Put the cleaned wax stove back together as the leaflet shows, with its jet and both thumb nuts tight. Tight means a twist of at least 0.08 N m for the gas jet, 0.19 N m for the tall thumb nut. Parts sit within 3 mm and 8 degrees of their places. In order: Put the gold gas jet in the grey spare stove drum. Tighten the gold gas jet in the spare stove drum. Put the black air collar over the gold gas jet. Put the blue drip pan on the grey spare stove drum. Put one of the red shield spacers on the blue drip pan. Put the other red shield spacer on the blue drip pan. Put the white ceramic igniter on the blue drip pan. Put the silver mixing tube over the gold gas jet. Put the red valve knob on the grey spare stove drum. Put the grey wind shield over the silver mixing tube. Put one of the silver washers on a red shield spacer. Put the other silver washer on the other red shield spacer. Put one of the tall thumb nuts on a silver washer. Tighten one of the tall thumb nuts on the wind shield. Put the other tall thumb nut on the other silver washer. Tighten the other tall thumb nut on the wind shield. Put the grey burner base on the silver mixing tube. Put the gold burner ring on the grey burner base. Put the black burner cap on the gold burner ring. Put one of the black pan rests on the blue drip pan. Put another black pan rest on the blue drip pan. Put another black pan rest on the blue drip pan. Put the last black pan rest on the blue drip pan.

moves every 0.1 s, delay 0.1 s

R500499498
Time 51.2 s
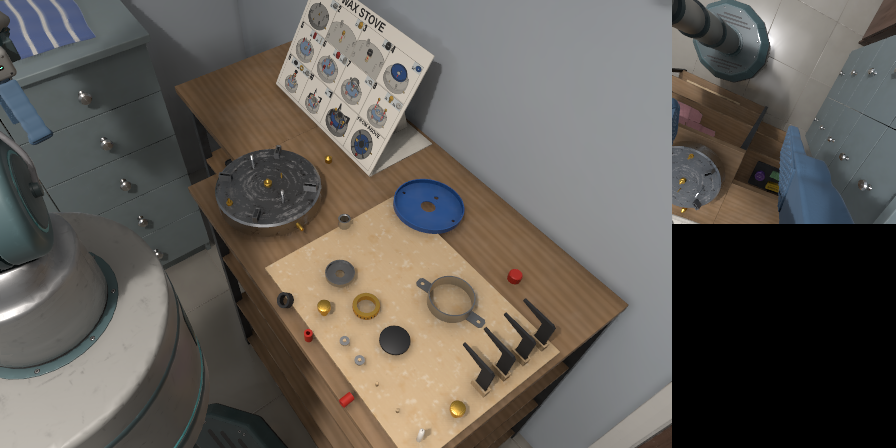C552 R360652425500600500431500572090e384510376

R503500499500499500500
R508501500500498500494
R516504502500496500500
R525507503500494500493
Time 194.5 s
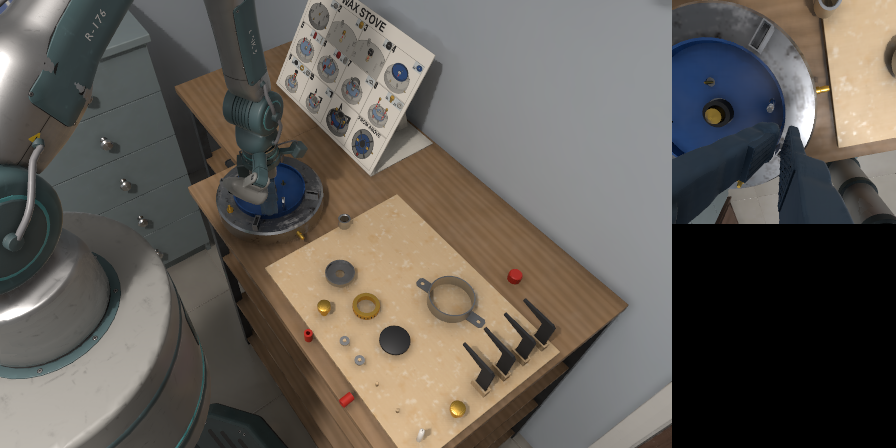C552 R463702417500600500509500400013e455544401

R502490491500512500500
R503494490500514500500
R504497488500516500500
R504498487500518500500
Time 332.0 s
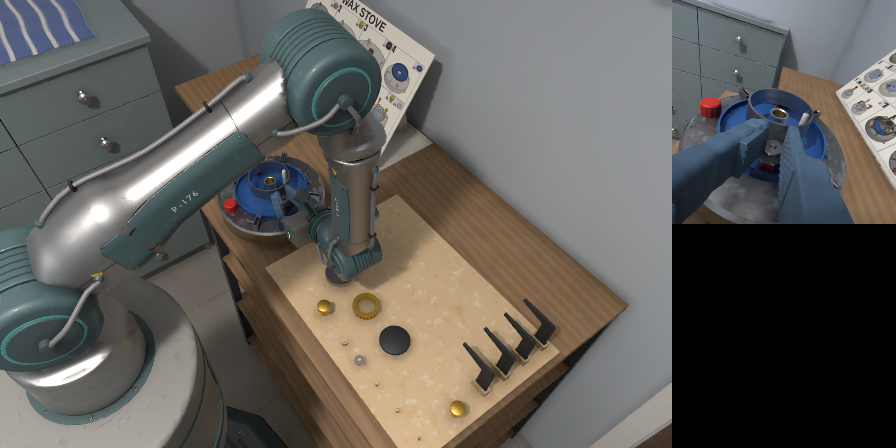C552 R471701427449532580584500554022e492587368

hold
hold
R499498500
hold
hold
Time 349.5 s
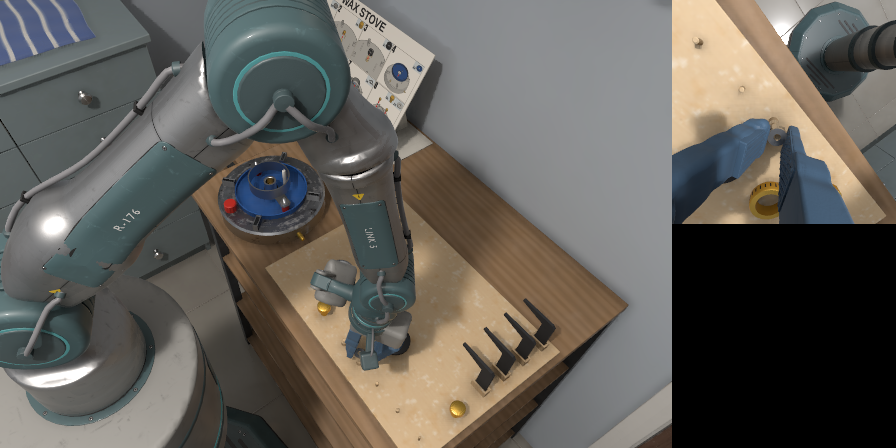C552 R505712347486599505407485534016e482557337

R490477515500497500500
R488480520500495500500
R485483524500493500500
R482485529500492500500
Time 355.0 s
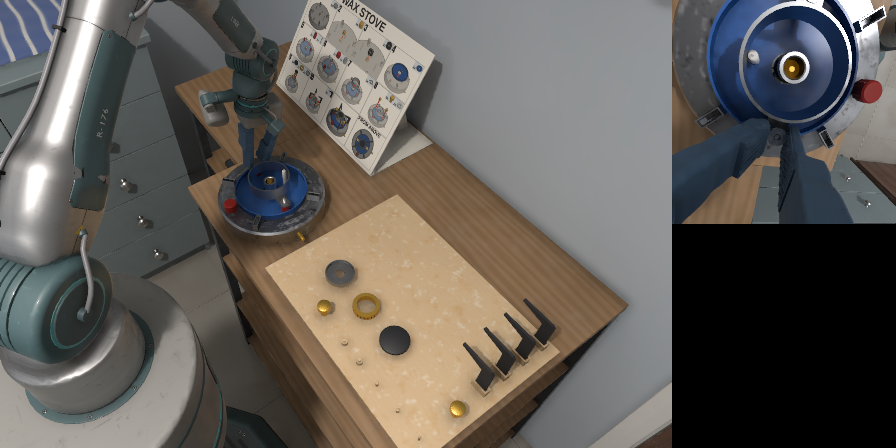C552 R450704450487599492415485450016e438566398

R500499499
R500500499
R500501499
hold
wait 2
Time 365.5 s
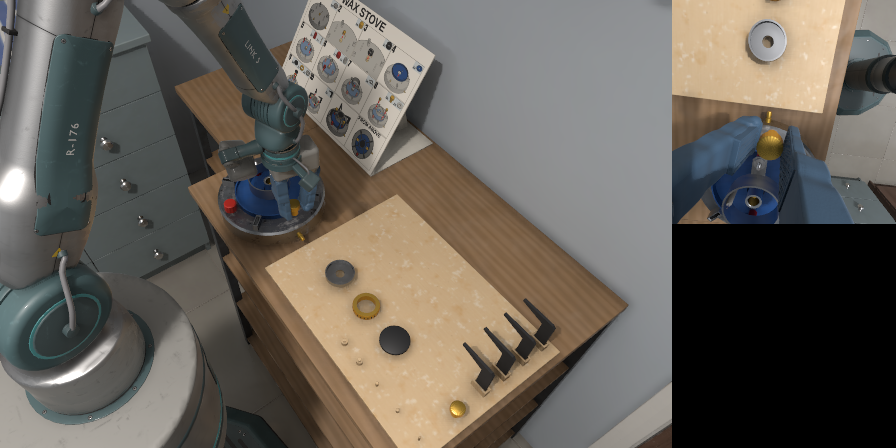C552 R473691409501600499410500456024e444545369

R488503529
R491506522
R492508515
R495508508
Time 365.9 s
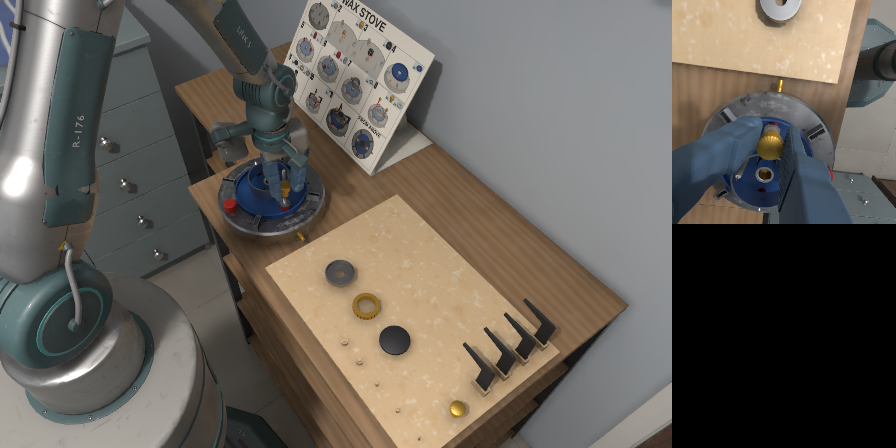C552 R468694419500600500410500456024e443548376

R497508504
R499505501
R500503499
hold
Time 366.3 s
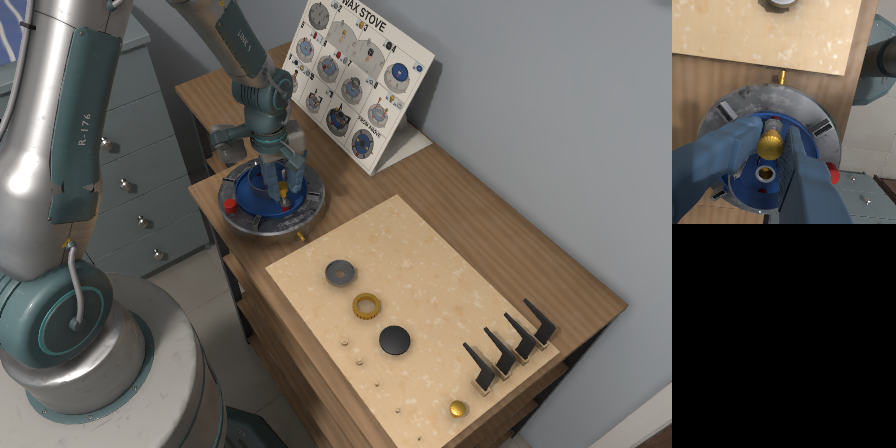C552 R468697421500600500410500456024e443550378

hold
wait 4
R501499499
hold
hold
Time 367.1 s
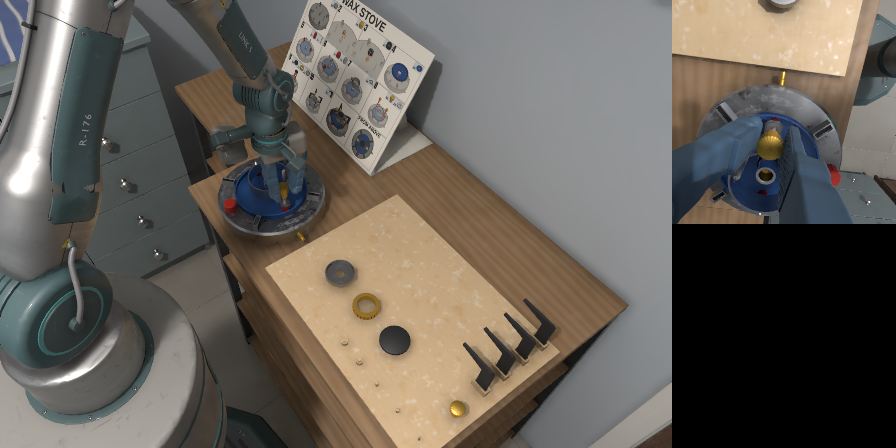C552 R468697421500600500410500456024e444550378

hold
R499499498
R499500499
R499501499500500501500
R499502499
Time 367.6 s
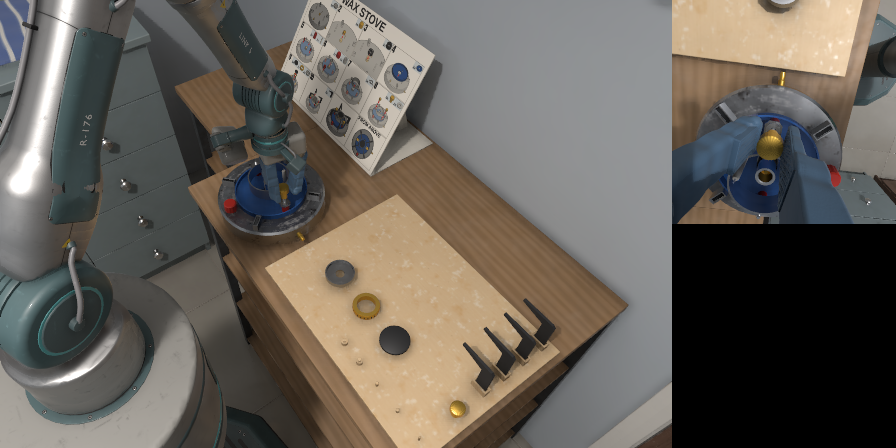C552 R468698421500600500410500456024e444551379

R500502498
R500502498
R499501499
R499500499
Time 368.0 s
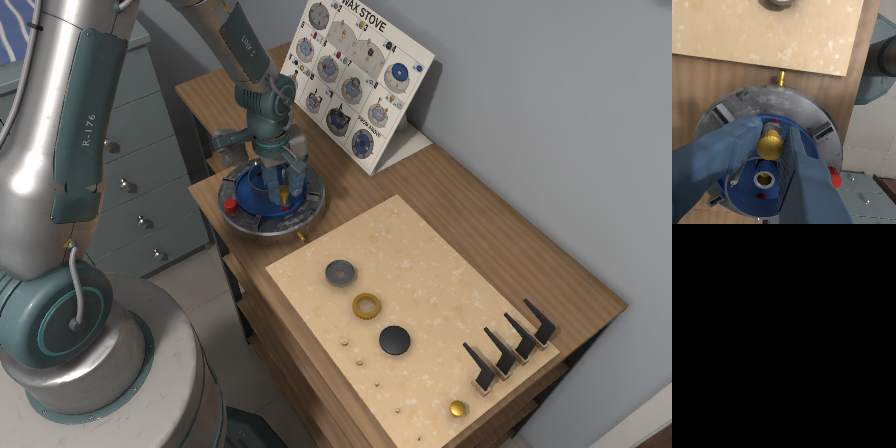C552 R468699421499600500410499456024e444552380

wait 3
R500500498
R500501498
hold
R499501499
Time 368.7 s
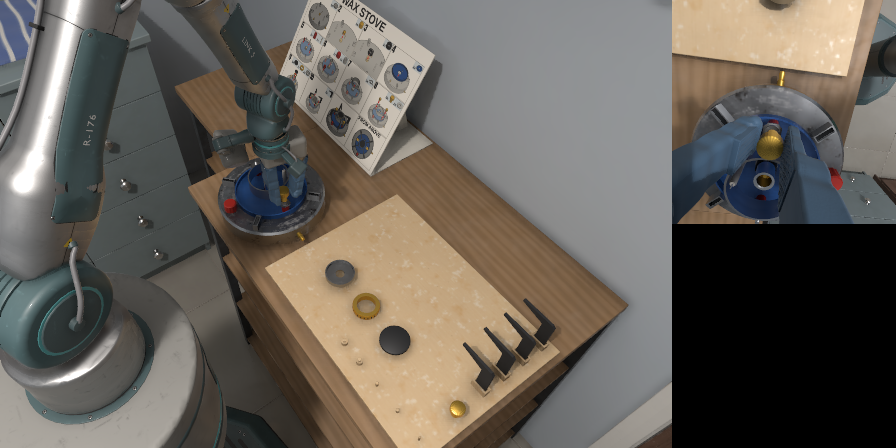C552 R468700420499600500410499456024e445552380

R499501499
R500501499
hold
hold
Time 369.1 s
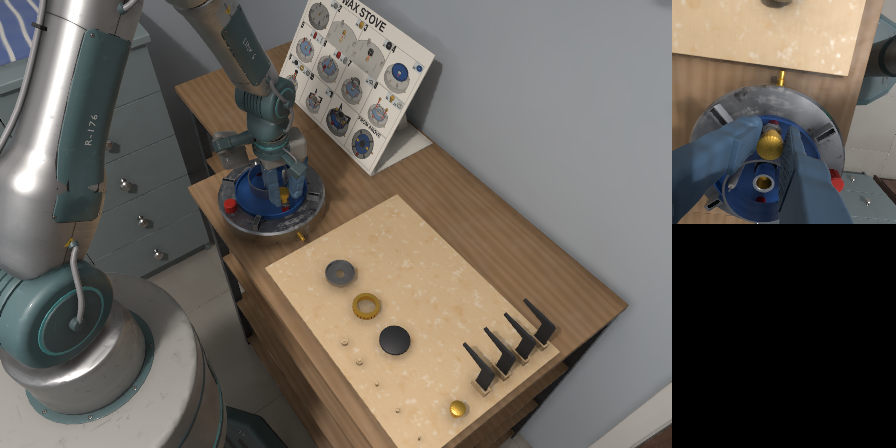C552 R468701421499600500410499456024e445553381

hold
R499499499
hold
R499500499
R499501498
hold
R500501499
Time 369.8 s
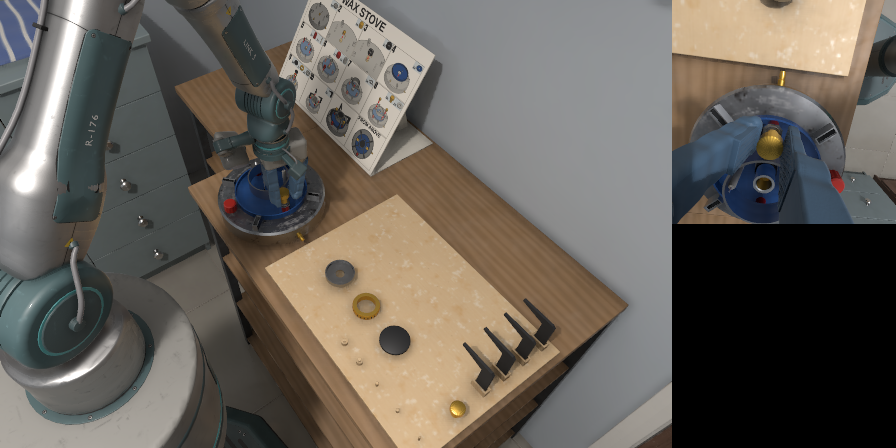C552 R468701421499600500410500456024e445553381

hold
hold
R499502499500504500500
R499502500500508500500
R499502500500511500500
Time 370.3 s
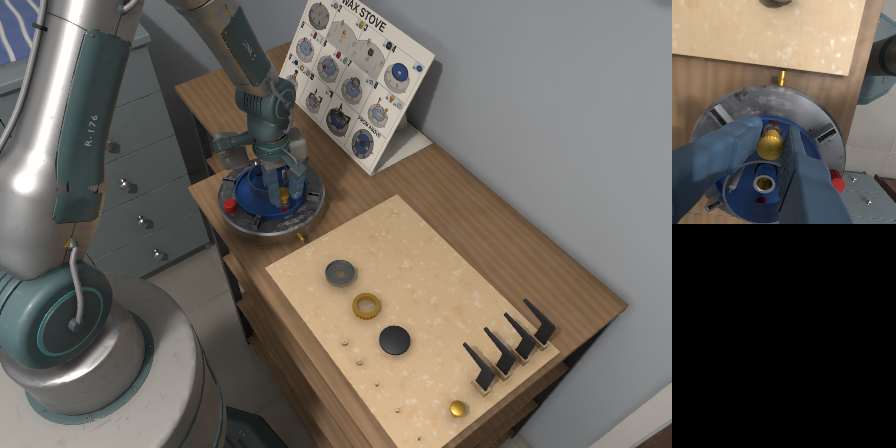C552 R468701421500600500408500460024e445553381

R499502500500513500500
R499501500500512500500
R499501500500510500500
R499500499500506500500
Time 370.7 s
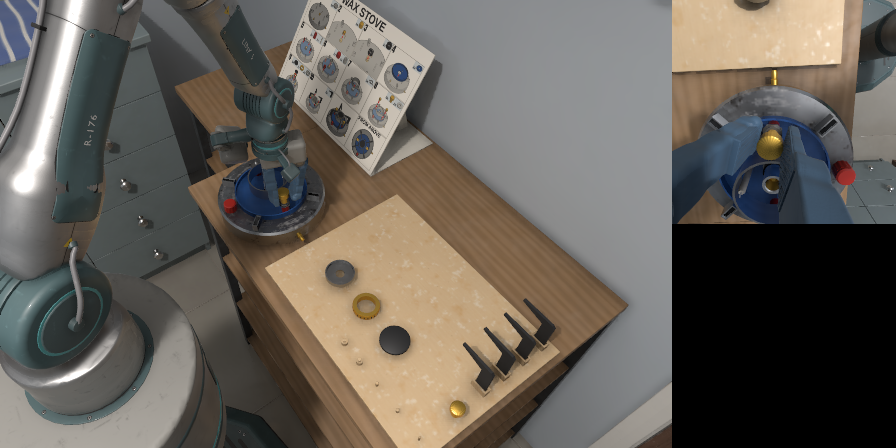C552 R467701421500600500403500476024e445553381

R500499499500502500515
R500499499500501500507
hold
R500499499500500500500
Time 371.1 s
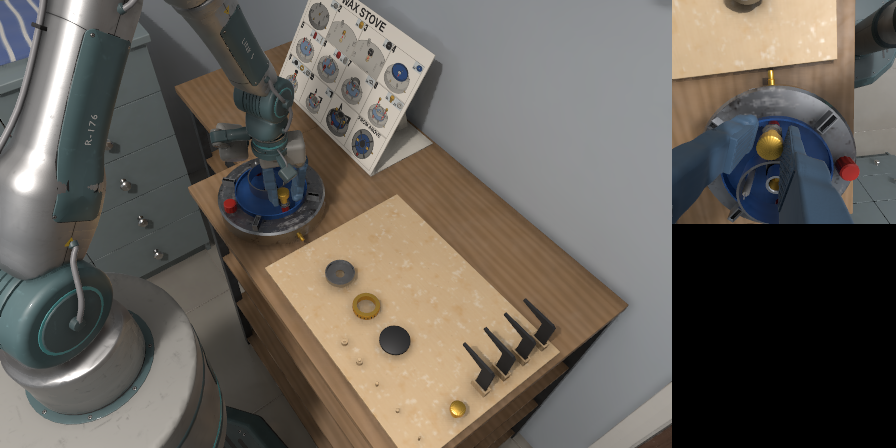C552 R467701421500600500402500480038e445553381

hold
hold
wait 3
R500498499
R499496499
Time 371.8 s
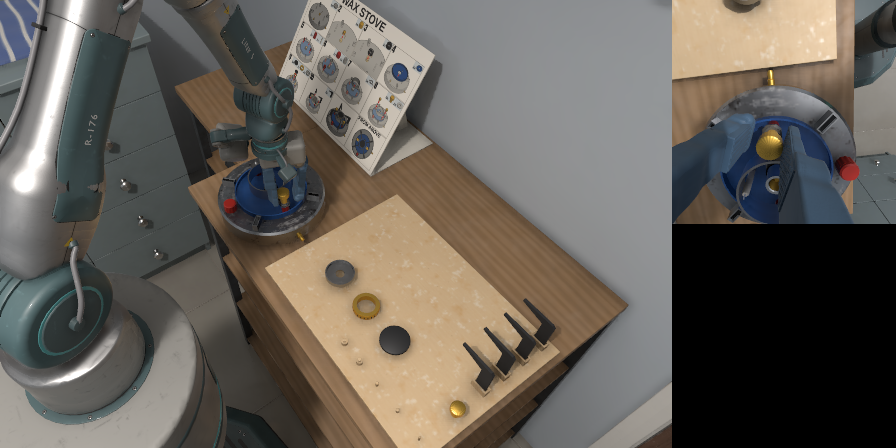C552 R467701421500600500402500480031e445553381

R499492499
R498490498
R499490499
R502490501
